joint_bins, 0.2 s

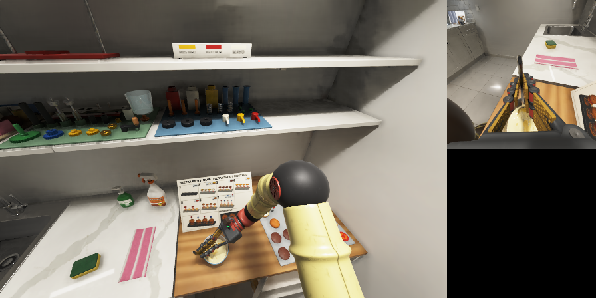R joints -5 11 37 111 63 73 19, 345 266 130, -39 82 -42, 90 43 0, 9. Torso joints 256. Base. Camera 64 191 866, 82 -3 -57, -4 -100 0

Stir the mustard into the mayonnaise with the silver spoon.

135 132 126 123 121 132 130 0 128 128 128 128
